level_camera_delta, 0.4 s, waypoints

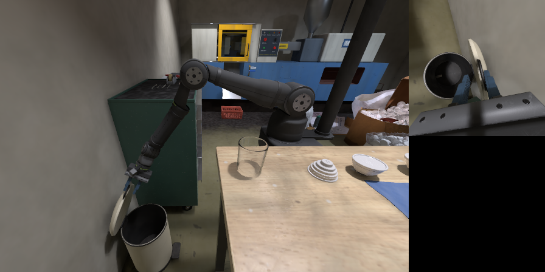R -359 597 542, -48 81 -35, -86 -51 -1, 34. Camera 1196, 0 48 88, 100 0 0

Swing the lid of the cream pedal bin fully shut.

R550540500500500498544
